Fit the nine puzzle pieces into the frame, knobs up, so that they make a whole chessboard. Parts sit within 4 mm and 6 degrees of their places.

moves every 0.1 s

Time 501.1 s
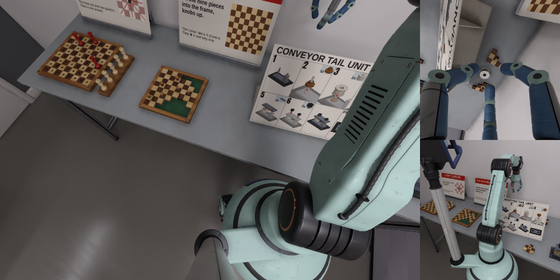C570 R589596385499600500541500591037t500473647i523513647m477513647e567521302 E495569

R536536512500500499500
R530544512
R525546513
R521545512
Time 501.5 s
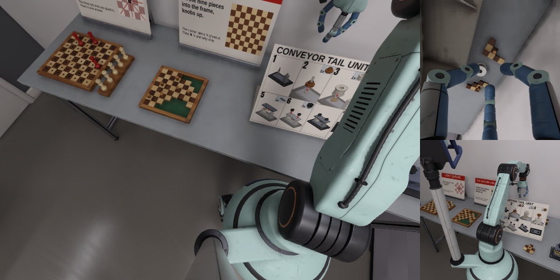C570 R602613390499600500541501591037t500473647i523513647m477513647e575531310 E495569

R517544509
R513543507
R509542504
R506541502
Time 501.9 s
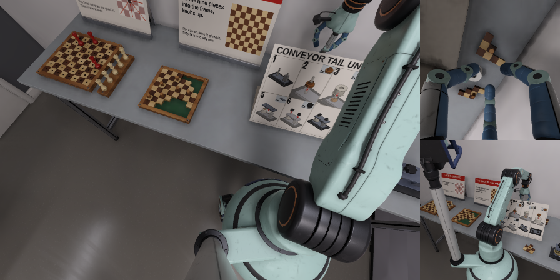C570 R608632393499600500541501591037t500473647i523513647m477513647e579541317 E495569

R502537501
R500532500
R500529500
R501527500
